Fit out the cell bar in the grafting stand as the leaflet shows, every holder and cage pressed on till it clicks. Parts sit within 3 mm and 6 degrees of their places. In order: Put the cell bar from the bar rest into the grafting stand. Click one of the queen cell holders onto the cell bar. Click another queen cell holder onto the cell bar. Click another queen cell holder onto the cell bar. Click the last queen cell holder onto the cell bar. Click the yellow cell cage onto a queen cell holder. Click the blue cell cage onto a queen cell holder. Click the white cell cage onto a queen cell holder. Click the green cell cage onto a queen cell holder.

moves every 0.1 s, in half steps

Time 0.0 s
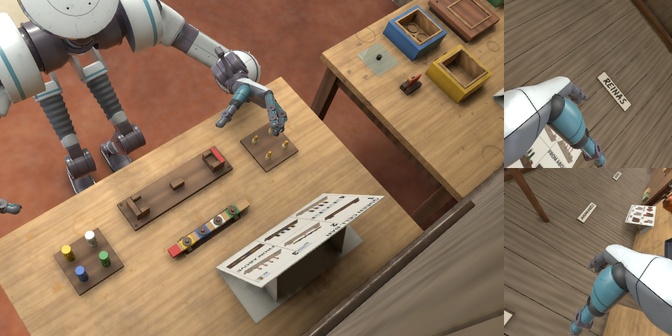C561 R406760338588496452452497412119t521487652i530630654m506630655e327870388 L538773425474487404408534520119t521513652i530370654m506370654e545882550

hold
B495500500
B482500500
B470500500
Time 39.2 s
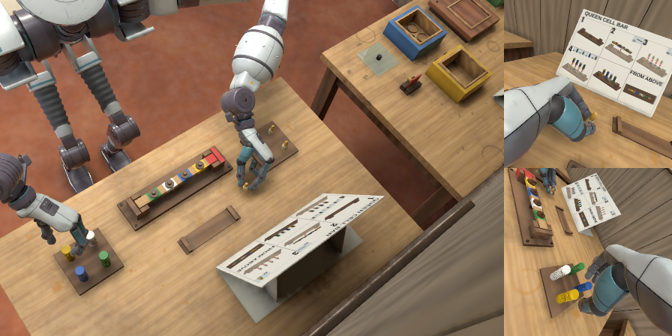C561 R426830360499595469597493477047t521524653i529591655m506592654e289797392 L548854421474566429406499534004t522459653i524426655m508444579e566797578

L500504500i501505499
Lt501494499m500500501
Lm500500502
hold
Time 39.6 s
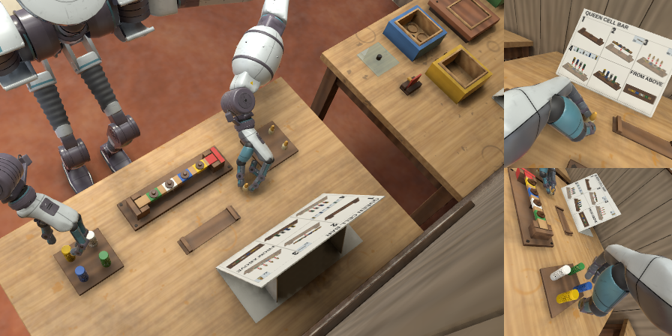C561 R426830360499595469597493477047t521524653i529591655m506592654e289797392 L548855421474565429406499534004t522459653i524425656m508444580e566798578

hold
L500502500
L500504500
L500504500
L500506500
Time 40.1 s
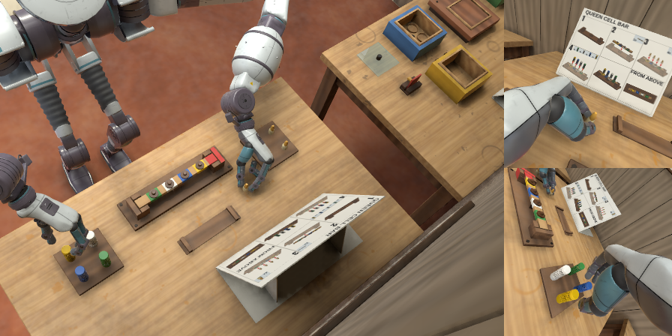C561 R426830360499595469597493477047t521524653i529591655m506592654e289797392 L548855421474565429406499534004t522459653i524425656m508444581e566798578

L500506500
L500506500
L500506500
L500506500
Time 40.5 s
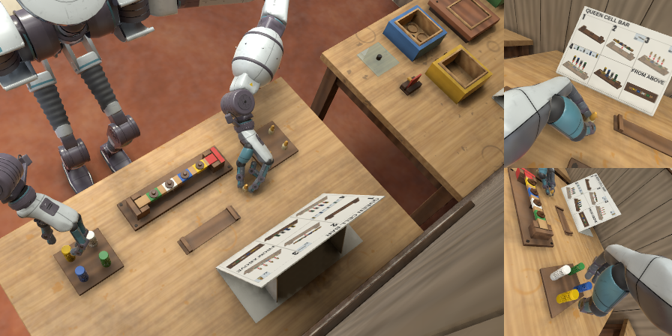C561 R426830360499595469597493477047t521524653i529591655m506592654e289797392 L548857421474565429406499534004t522459653i524425656m508444581e566798577

L500506500
L500506500
L500506500
L500500500t501493498i501507498m500501501
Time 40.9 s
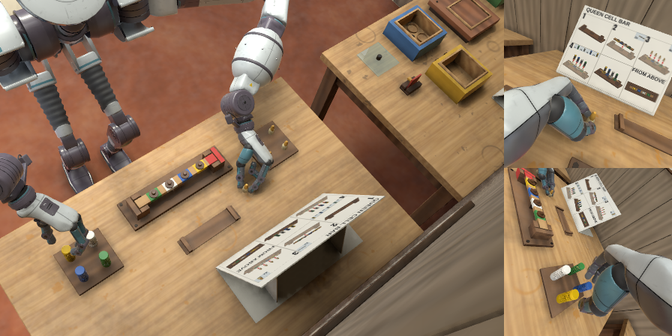C561 R426830360499595469597493477047t521524653i529591655m506592654e289797392 L548857421474565429406499534004t523459653i524425656m508444581e566799577

Li501508498m501500500
Lm500500499
Lt500493498m500499498
hold
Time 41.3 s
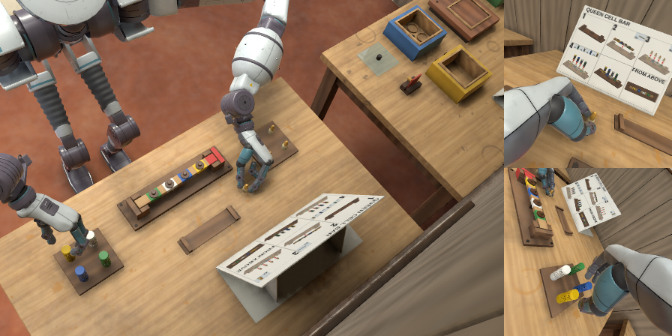C561 R426830360499595469597493477047t521524653i529591655m506592654e289797392 L548857421474565429406499534004t523459653i524426656m509444580e566799577

hold
Lt500494498i500507498
L500498500t500497499i500503499
Lt501500500i500499500
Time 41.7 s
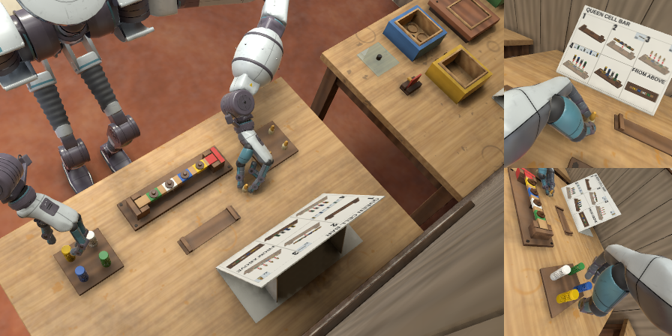C561 R426830360499595469597493477047t521524653i529591655m506592654e289797392 L548857421474565429406499534004t523459653i524426656m509444579e566799577

Lt500501500
Li500499500
L501498499t500501500i500499500
L500488500t500502500i500498500
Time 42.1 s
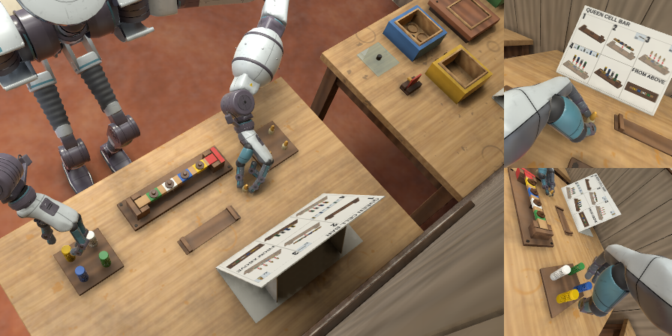C561 R426830360499595469597493477047t521524653i529591655m506592654e289797392 L548857421474565429406499534007t523461653i524424656m509444579e566799577

L499476499t500506500i500494499m500500502
L499456499501500499500t499509500i499491499m500502505
L501436499506500497500t499507500i499493499m500504507
Re501500499 L500420497521500492500t499503500m500501508e502454483
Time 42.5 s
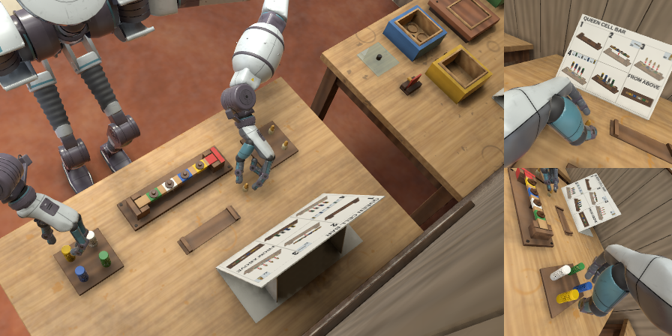C561 R426830360499595469597493477047t521524653i529591655m506592654e289797392 L548848421475567430406500534017t522469653i523416655m509446584e566796578

L498416493535500489500t499500500m500499508e505434456
L495434490543500485500m500498505e507428436
L495462493545500484500i500501500m500500503
L497484494536502487500m500500502
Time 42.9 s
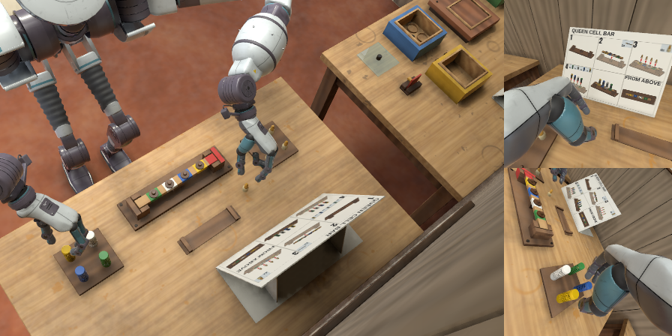C561 R426830360499595469597493477047t521524653i529591655m506592654e289797392 L548835421482585451406500533018t521469653i523415655m509446591e567783567

L498496496524500492500
L499500499511500497500
L500500500504500498500
hold
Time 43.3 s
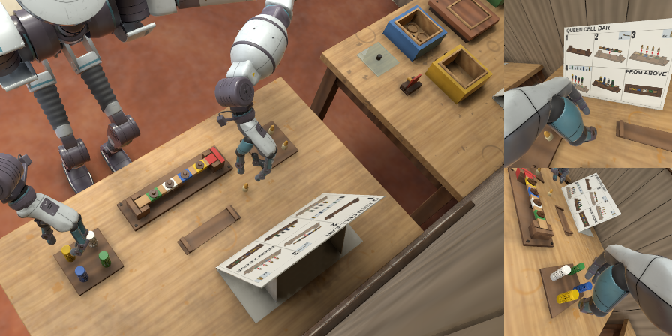C561 R426830360499595469597493477047t521524653i529591655m506592654e289797392 L548835421485591461406499533018t521469653i523416655m509446593e567779561

hold
hold
Lt500504501i500493502m499500505
Lt500518503i500478503m498495525
Lt500529501i503469501m497470550
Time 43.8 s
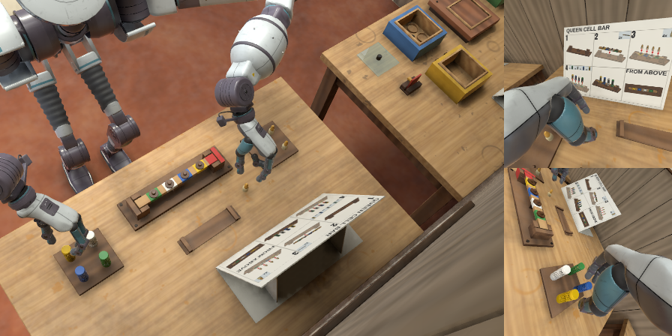C561 R426830360499595469597493477047t521524653i529591655m506592654e289797392 L548835421486591461406500533028t521474655i523407657m508446601e567779561

Lt500538498i504469498m498442553
Lt500529496i503476496m499432534
Li505486497
Lm500476500
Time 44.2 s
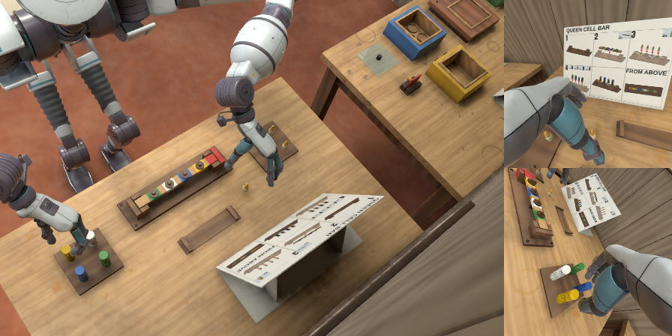C561 R426830360499595469597493477047t521524653i529591655m506592654e289797392 L548835421486591461406500533117t521512652i527372654m506378655e567779561

Lm500492500
Lm500497500
Li500497499
L500498500t500499500i500501500m500502500
L500492500501504499500t500496501i500504500m500505500
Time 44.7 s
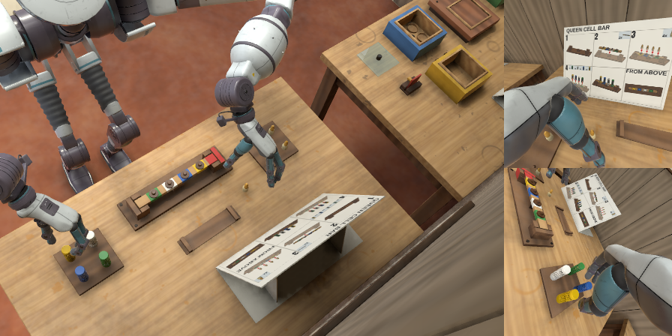C561 R426830360499595469597493477047t521524653i529591655m506592654e289797392 L548835421486591461406499533119t521513652i530373654m506370655e567779561

L501484499504510498500t500492501i500508500m500508500e500504503
L501482496510522495500t500490501i500506499m500510500e501508501
L500484494515534492500t500489500i500504498m500511500e500500497
L498488493519544488500t500489500i500505499m500511500
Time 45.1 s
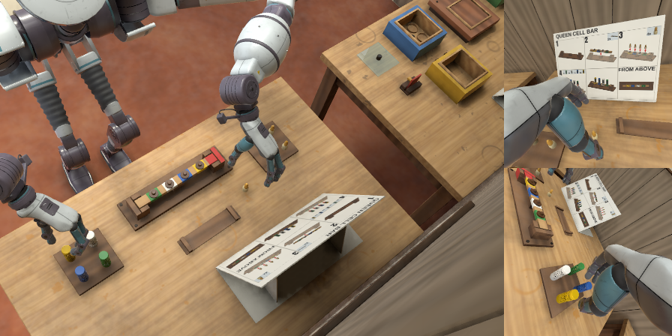C561 R426830360499595469597493477047t521524653i529591655m506592654e289796392 L548831421484594470412500548099t521502653i530384655m506381654e567779561

L498496493521550484500t500489500i500507500m500511500
L498500493519552482500t500489500i500510500m500511500
L497504494518552481500t500489500i500511500m500511500
L496510496515552478500t500489500i500511500m500511500e498488487
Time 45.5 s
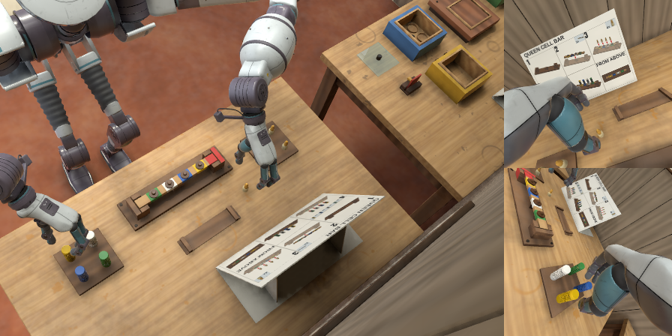C561 R426830360499595469597493477047t521524653i529591655m506592654e289797392 L548831420490599490437501578074t521489653i530394655m506395655e567778558

L494512495513554477500t500490500i500511500m500511500
L493514496512554475500t500491500i500511500m500511500
L494520497509552476500t500491500i500511500m500511500
L496524499505552474500t500491500i500511500m500506500
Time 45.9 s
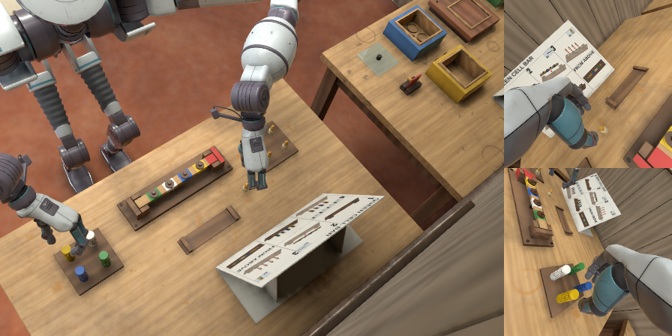C561 R426830360499595469597493477047t521524653i529591655m506592654e289796392 L547835420507600500473502596048t521477653i530408655m506409655e567777556

L494526500502552474500t500491500i500505500m500505500e500504506
L493530502500546476500t500498500i500504500m500504500
L496532502499536480500t500497500
L499528501498522490500i500503500m500501500
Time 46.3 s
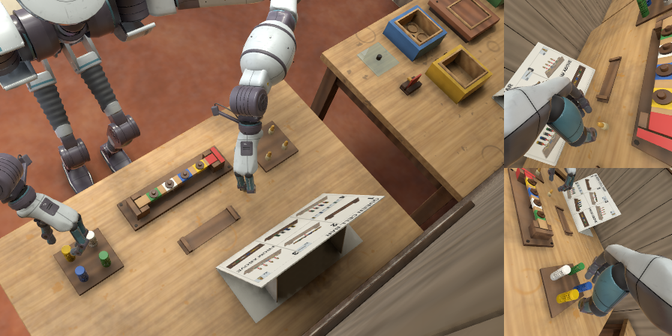C561 R426830360499595469597493477047t521524653i529591655m506592654e289796392 L546841419525597496508503600035t521471653i530415655m506415655e568779557

L500520500498512496500t500494499i500505499m500502499
L500512500t500499500i500501500m499500500
L499506499i500499500
L499504499m500499500
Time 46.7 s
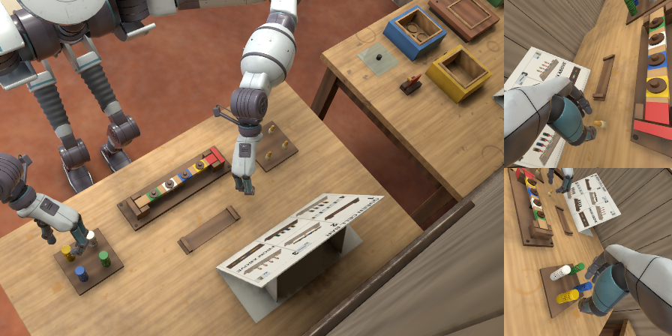C561 R426830360499595469597493477047t521524653i529591655m506592654e289796392 L547844419527596494513503599031t521468653i530417655m505416654e568781558

L500502500
hold
hold
hold
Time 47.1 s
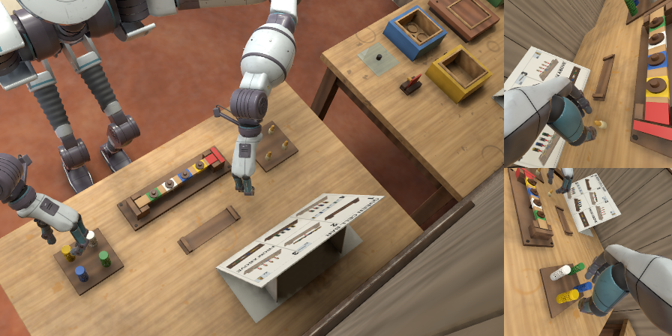C561 R426830360499595469597493477047t521524653i529591655m506592654e289796392 L547844419527596494513503599033t521468653i530416655m506415654e568781558

L499506501
L499514501
L499524501
L499528501
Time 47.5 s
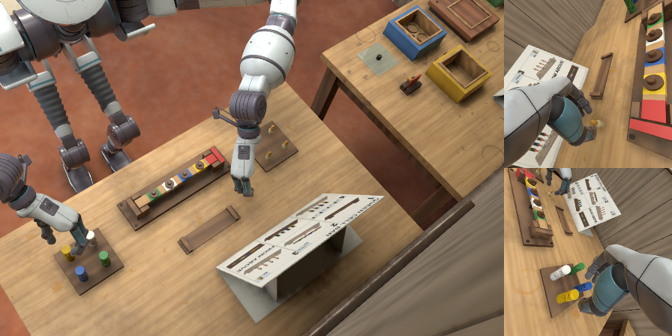C561 R426830360499595469597493477047t521524653i529591655m506592654e289796392 L546848420526596494513503599033t521468653i530416655m506415654e568782558

L500528500
L500524500
L500518500e500500497
L500512500
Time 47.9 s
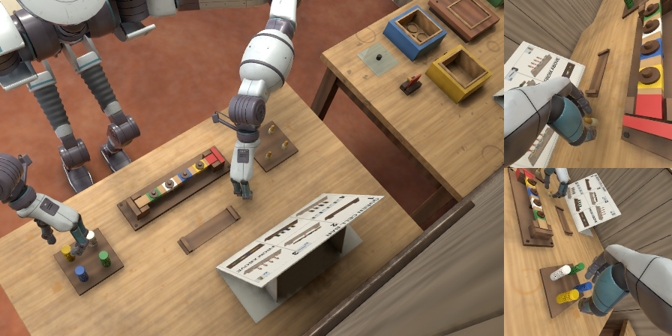C561 R426830360499595469597493477047t521524653i529591655m506592654e289797392 L546853420526596494513503599033t521468653i530416655m506415654e568783557

hold
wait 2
L500502500
L500506500
L500508500
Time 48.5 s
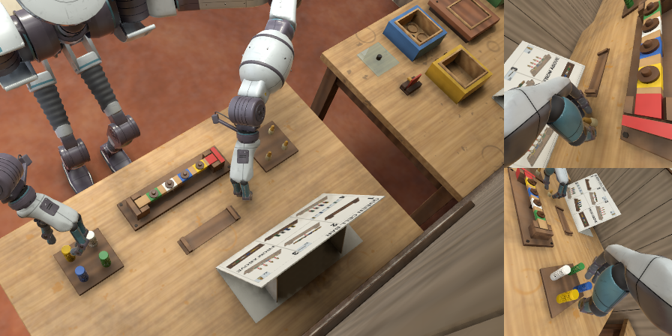C561 R426830360499595469597493477047t521524653i529591655m506592654e289797392 L546854420526596494513503599033t521468653i530416655m506415654e568784557

L500508500
L500508500
L500508500
L500506500
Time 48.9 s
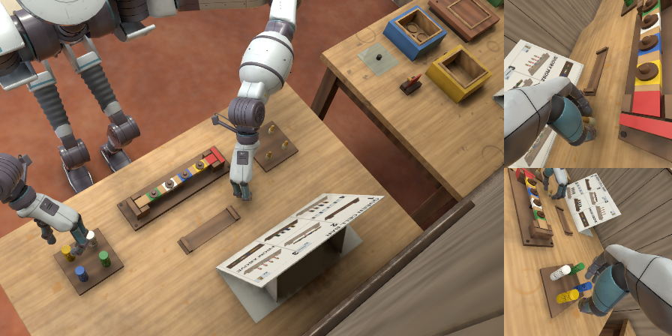C561 R426830360499595469597493477047t521524653i529591655m506592654e289797392 L546855420526596494513503599033t521468653i530416655m506415654e569784557

L500506500
L500508500
L500508500
L500500500
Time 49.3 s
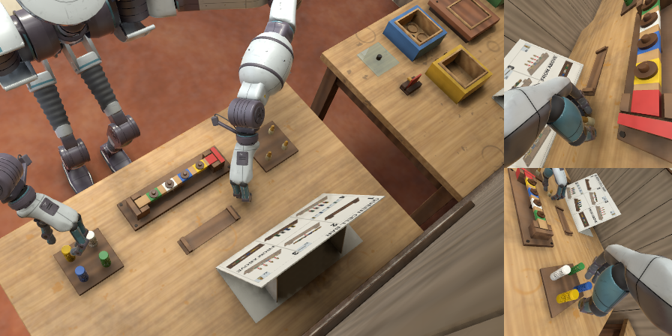C561 R426830360499595469597493477047t521524653i529591655m506592654e289797392 L546856419526596493513503599032t521468653i529417654m506415654e569785557

hold
hold
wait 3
Lt500497500i500502500m500502500
Lt500494500i500505500m500504500
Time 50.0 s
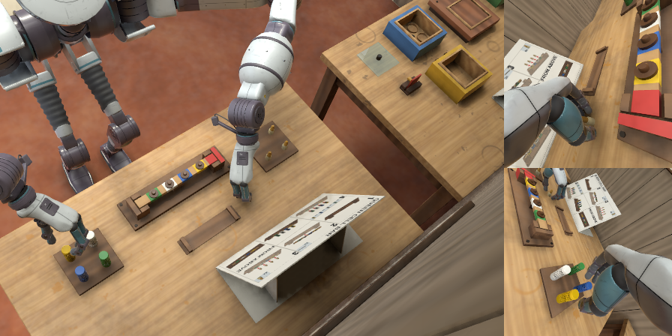C561 R426830360499595469597493477047t521524653i529591655m506592654e289797392 L546856419526596494513503599032t521468653i530416655m506416654e569785557

hold
Lt500495500i500505500m500504500
Lt500496500i500505500m500504500
Lt500496500i500505500m500504500
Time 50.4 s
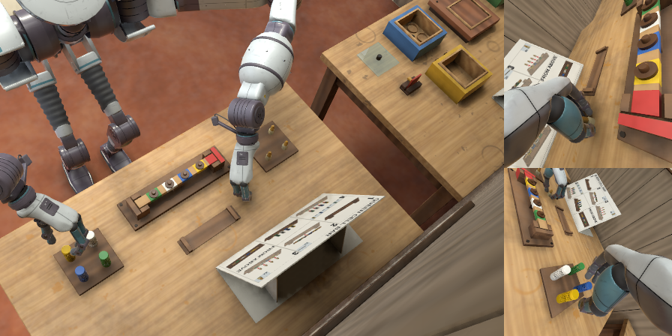C561 R426830360499595469597493477047t521524653i529591655m506592654e289797392 L546856419526596493513503599020t521461653i529422655m506421654e569785557

Lt500496500i500506500m500504500
Lt500496500i500506500m500504500
Lt500500499i500501500m500504501
Lm500504500
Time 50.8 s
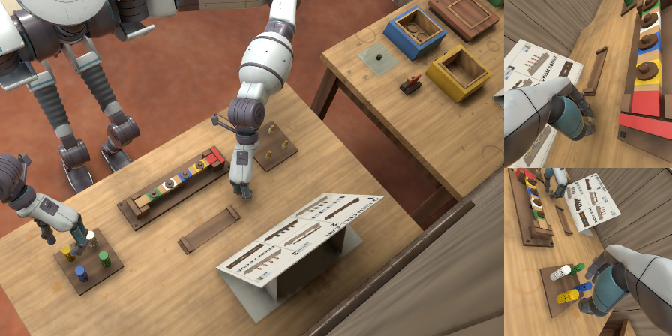C561 R426830360499595469597493477047t521524653i529591655m506592654e289797392 L546856419526596493513503599013t521459654i529426656m506426654e569785557

Lm500505500
Lt500501500m500506499
Lt500501501m500505500
Lt500499500i500503499m500500499
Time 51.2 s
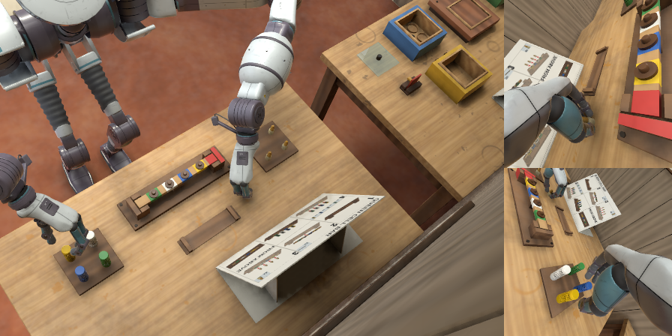C561 R426830360499595469597493477047t521524653i529591655m506592654e289797392 L546856419526596493513503599013t521461653i529425655m506431655e569785557

Lt501493498i500506498m500500499
Lt501487496i500509497m500501498
Lm500503499
Lt501492498i500506498
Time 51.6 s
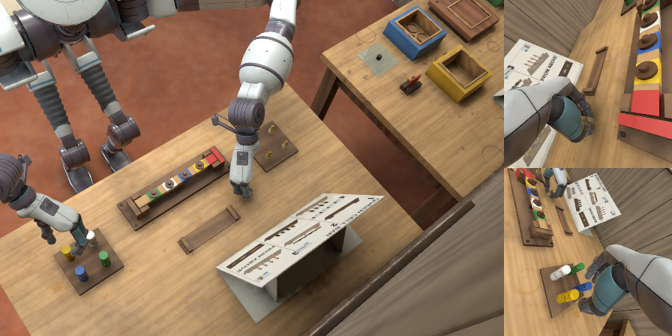C561 R426830360499595469597493477047t521524653i529591655m506592654e289797392 L546856419526596493513503599009t521458652i530427654m506430654e569785557

hold
hold
hold
L499492501
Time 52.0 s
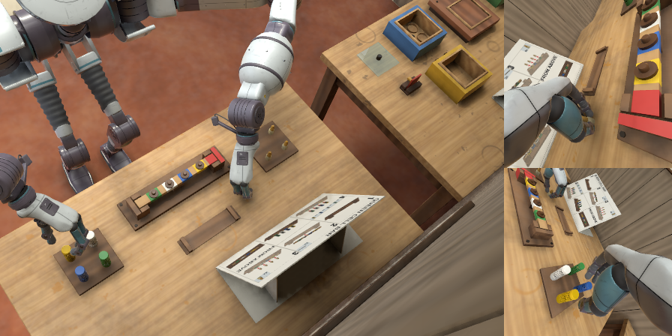C561 R426830360499595469597493477047t521524653i529591655m506592654e289797392 L546856419526596494513503599009t521458652i530427654m506431654e569785557

L494480500500502500500
L481462497500504500500
L464450492500506500500
L440444488500512500500e496470480
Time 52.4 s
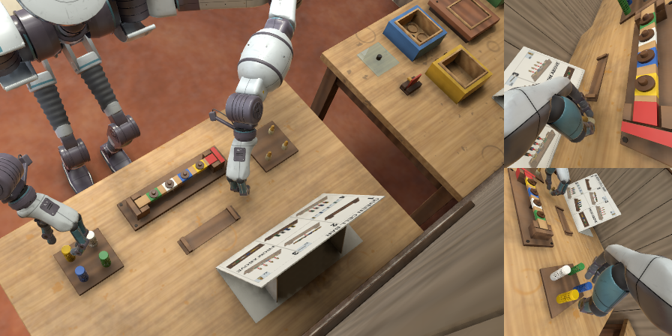C561 R426830360499595469597493477047t521524653i529591655m506592654e289797392 L542849419526596493516503599009t521458652i530427654m506431654e568783556

L419448485499516501500e496468472
L407452483499518501500e496468463
L404460480500518503500t501491498i500507498e495468455
L403466481500518503500t501492498i500506498
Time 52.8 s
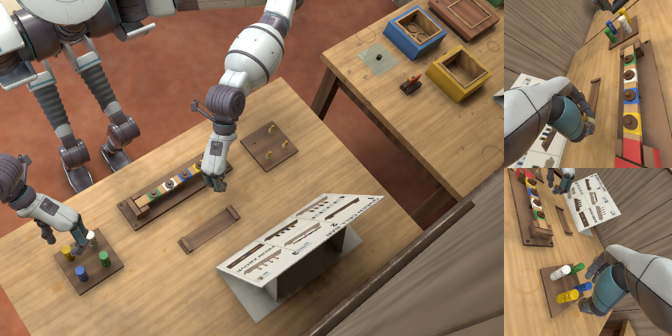C561 R426830360499595469597493477047t521524653i529591655m506592654e289797392 L523838415525596489528504596009t521458652i530427654m506431654e567775548

L400470481500518503500
L399472480499520501500e492476444
L399476480500520503500e491472442
L397482479499520504500t501491497i499507498e486474435
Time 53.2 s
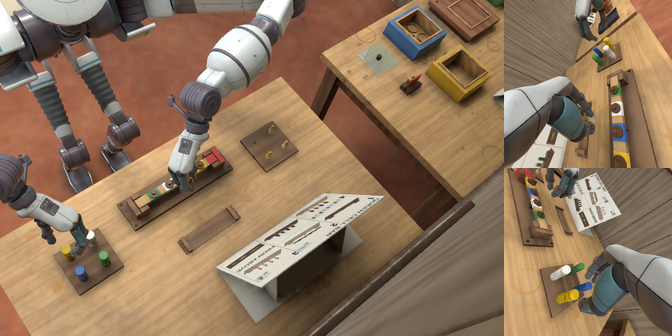C561 R426830360499595469597493477047t521524653i529591655m506592654e289797392 L501832411522596485542505591009t521458653i530428654m506431654e565770536

L399492480499520504500i499506498e484482431
L410508482499518501500t501492498e488490437
L426520486499514501500t501491498i500508498e489500444
L456524492500508503500t501489497m501503499e496506466
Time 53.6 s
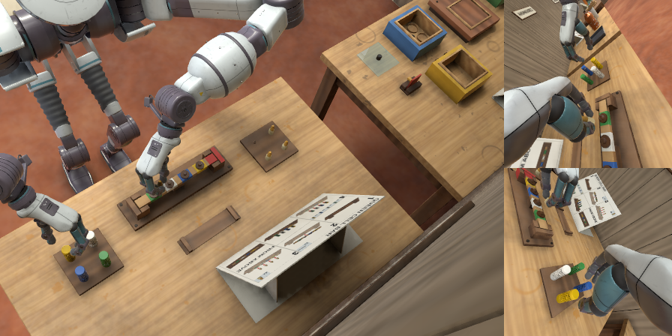C561 R426830360499595469597493477047t521524653i529591655m506592654e289797392 L481833407519597482553505585009t521458652i530427654m506431654e562767522

L483522498500504503500t501490497i500507498
L497514500499502501500t501489497i499508497
L499508501t501493498i499506498m500502499
hold
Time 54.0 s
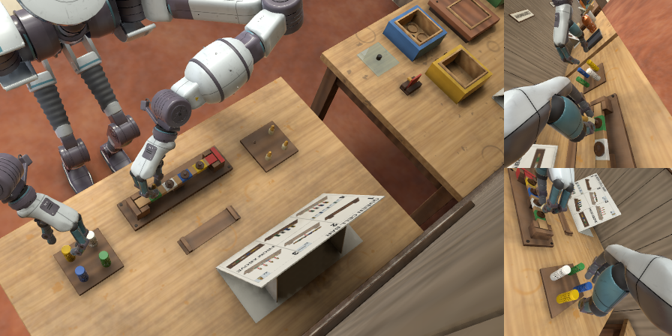C561 R426830360499595469597493477047t521524653i529591655m506592654e289797392 L478837407517597482555506583009t521458652i530428655m506431654e562768520

L500502500
hold
hold
L500500500
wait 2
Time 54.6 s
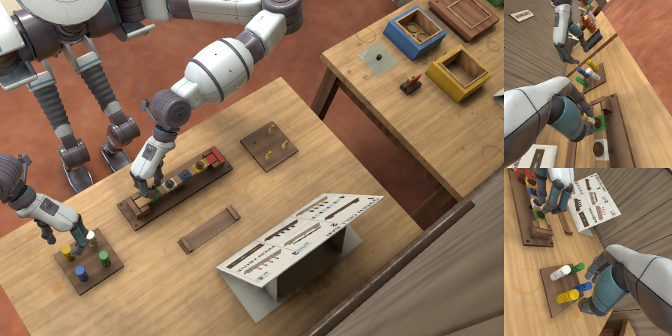C561 R426830360499595469597493477047t521524653i529591655m506592654e289797392 L478837407517597481555506583009t521458652i530427655m506431654e562769520

L499506499494500500500
L499510499487500499500
L499512501489500500500
L499510501
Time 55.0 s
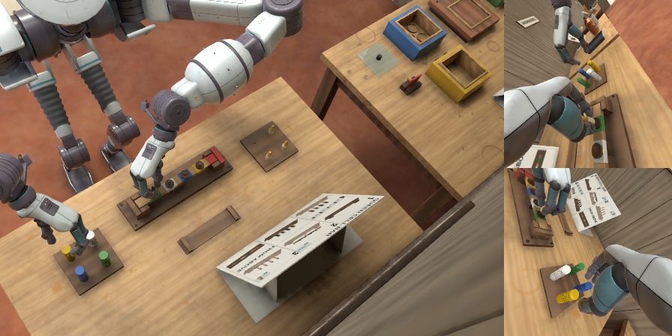C561 R426830360499595469597493477047t521524653i529591655m506592654e289797392 L478839406517595475555512583009t521458652i530427655m506431654e564772521

L500510500
L500510500
L500510500
L500512500
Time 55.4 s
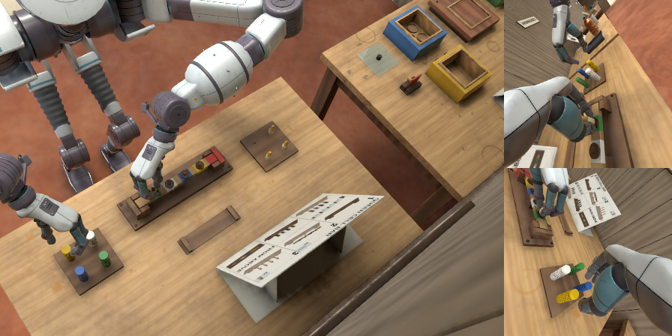C561 R426830360499595469597493477047t521524653i529591655m506592654e289797392 L478840406517595475555512583009t521458652i530427655m506431654e564773521

L500514500t501491498i500507498
L500514500t502490497i500508497m500503499
L500514500t502488497
hold
hold
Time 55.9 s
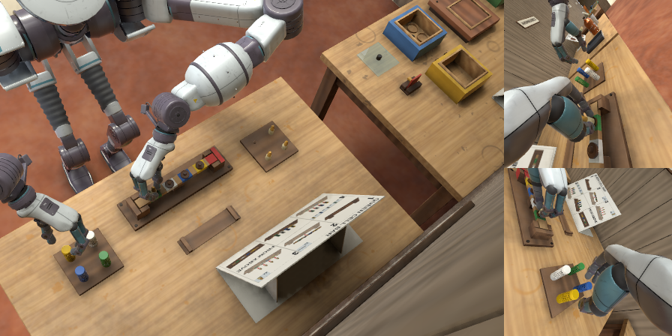C561 R426830360499595469597493477047t521524653i529591655m506592654e289797392 L478842406517595475555512583008t521457652i530428654m506431654e564775521

L501506499t501494498i500505498m500502499e499496499
L501502499t500499500i500501500m500501500e499490501
L500500500t500501500i500499500m500499500e499498499
Lt500501500
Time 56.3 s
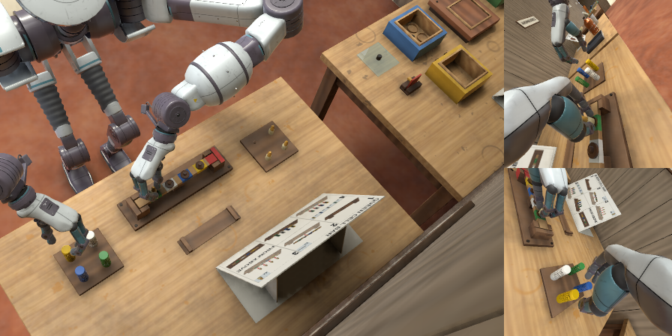C561 R426830360499595469597493477047t521524653i529591655m506592654e289797392 L478841406517595475555512583010t521459653i530427655m505430654e564774521

Lt500501500i500499500m500499500
L500500500t500501500i500499500m500498500
L500490500t500505500i500496500m500495500
L501478499t500509500i500490499m501490499
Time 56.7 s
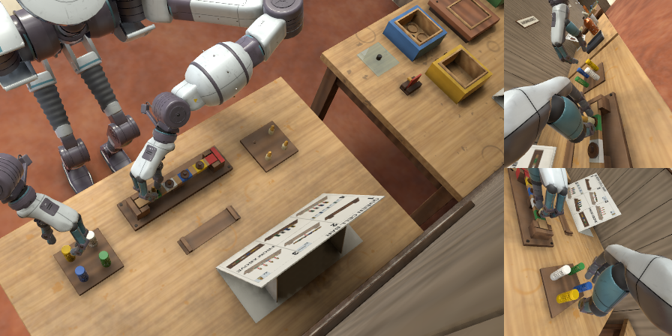C561 R426830360499595469597493477047t521524653i529591655m506592654e289797392 L478841406517595475555512583014t521461653i530425655m505428654e564773521

L509462502t501509500i500490500m500487500
L519452509500496500500t501505500i500494500e497470527
L545450522501490499500m500495501e502474551
L569452534501484499500e506484573
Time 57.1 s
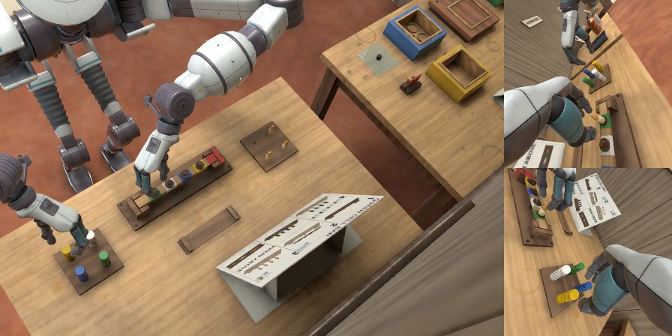C561 R426830360499595469597493477047t521524653i529591655m506592654e289797392 L483831409518595476552511585033t521469653i530416654m506415654e564768528

L588466543503480500500e516522586
L600480548504478498500e518540590
L605492548504476498500e511532589
L604496547504476498500e503522585
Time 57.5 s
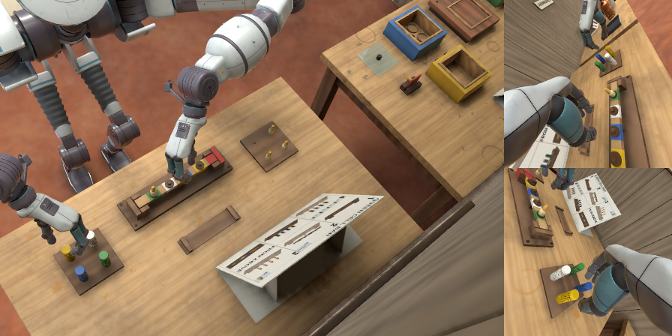C561 R426830360499595469597493477047t521524653i529591655m506592654e289797392 L504826419522596481538510592033t521469653i530416654m506415654e567774547

L602502548504478498500e501524585
L602506548504478498500e499528584
L602510548504476498500e496526578
L602514548504476498500e493526572
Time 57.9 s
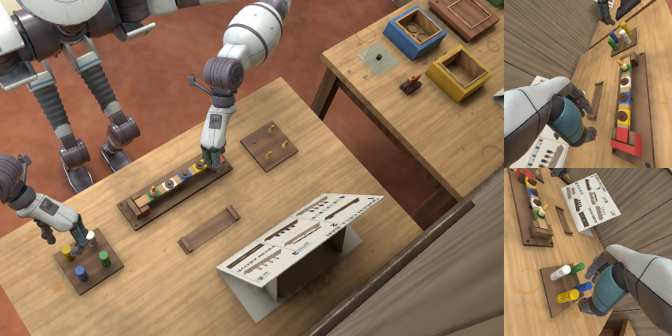C561 R426830360499595469597493477047t521524653i529591655m506592654e289797392 L526827430525596487521507597033t521469653i530416654m506415654e567780566

L604518547504478498500e491528568
L602520548504478498500e490530561
L598526547504478498500e488524554
L595532544504478498500
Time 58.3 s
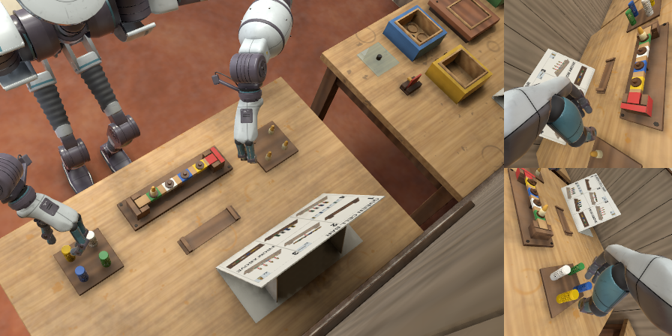C561 R426830360499595469597493477047t521524653i529591655m506592654e289797392 L549832440527596494505505600033t521469653i530416654m506415654e564786580

L582538538503480500500
L565542530503484500500
L538534518
L514524508
